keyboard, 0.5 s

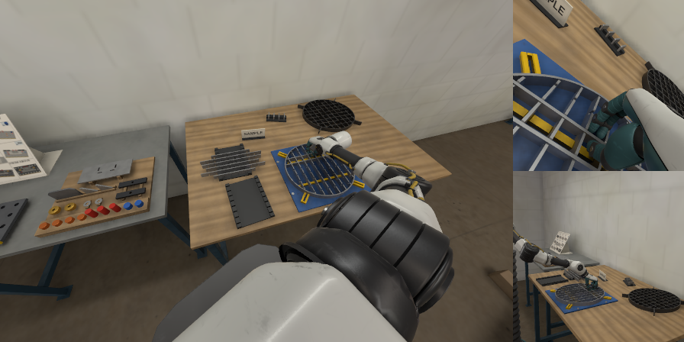R 287 665 634, -2 100 8, -30 -8 95, 8, tips 15 36 124, 24 59 125, 7 59 126, -10 43 57, -22 41 52. Base. Head -38 52. Camera 699, 0 79 61, 100 0 0

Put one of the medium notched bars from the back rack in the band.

> z10 thumb 1 -3 0 middle 0 -1 0 ring 0 -2 6 little 1 -2 5
